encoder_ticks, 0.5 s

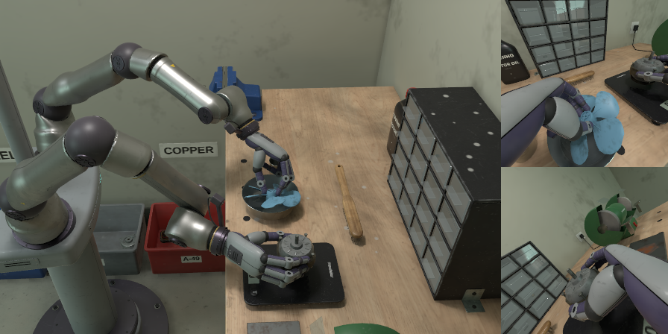R joints 14 34 111 17 -60 50, 638 -470 91, 97 13 -21, 16 -98 10, 71, tips 16 8 137, 26 94 138, 5 97 138, -15 92 134. L joints -37 63 59 -9 24 33, 627 -234 60, -12 -48 -87, -96 28 -3, 19, tips 16 -38 137, 25 -74 137, 5 -73 137, -11 -27 70. Camera 445 -1149 896, 11 77 -63, 99 -14 0
2211,2434,3314,2247,1362,2621,71,16,8,137,26,94,138,5,97,138,-15,92,134,1622,2763,2721,1941,2322,2424,19,16,-38,137,25,-74,137,5,-73,137,-11,-27,70

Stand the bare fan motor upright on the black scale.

2211,2432,3315,2248,1363,2620,56,22,49,129,26,73,136,5,83,135,-17,86,134,1622,2762,2730,1938,2313,2427,4,19,-73,121,23,-55,131,5,-55,129,-11,-27,70
